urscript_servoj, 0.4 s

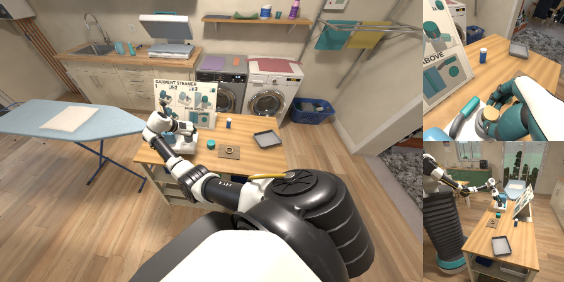R joints 39 -9 57 -51 -97 126, 579 -285 131, 37 -20 -91, -47 -88 0, 22, tips 15 28 124, 24 66 126, 6 64 124, -10 40 65, -21 40 58. Torso joints 457. Base. Head -38 49. Camera 54 -50 696, 52 -40 -76, -61 -79 0
servoj([0.6838, -0.1545, 1.0023, -0.8864, -1.6981, 2.1926])
rq_move(197)
set_thumb([0.015, 0.028, 0.124])
set_index([0.024, 0.066, 0.126])
set_middle([0.006, 0.064, 0.124])
set_ring([-0.010, 0.040, 0.065])
set_little([-0.021, 0.040, 0.058])
set_torso([0.457])
set_base([0.000, 0.000, 0.0000])
set_head([-0.6598, 0.8569])

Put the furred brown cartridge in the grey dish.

servoj([0.6880, -0.1541, 1.0205, -0.8888, -1.7124, 2.1761])
rq_move(240)
set_thumb([0.018, 0.053, 0.116])
set_index([0.022, 0.050, 0.121])
set_middle([0.005, 0.055, 0.120])
set_ring([-0.010, 0.040, 0.061])
set_little([-0.020, 0.041, 0.054])
